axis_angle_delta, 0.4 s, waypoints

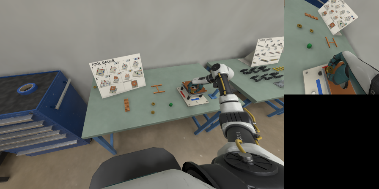R 490 -515 964, -1 -1 -100, 71 70 -1, 20, tips 14 29 124, 24 64 125, 7 64 125, -10 40 63, -21 39 56. Base. Head -12 48. Camera 74 -23 1502, 65 -14 -75, -21 -98 0

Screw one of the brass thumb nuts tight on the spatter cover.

position: -0.1 0.2 0.0; rotation: 0.01 -0.01 -1.00 38.9; gripper: 0.6; thumb: 0.4 2.0 -0.6; index: -0.1 -0.8 -0.2; middle: 0.0 -0.9 -0.3; ring: 0.0 0.0 -0.4; little: 0.0 0.1 -0.3
base: 0.0 0.0 0.0
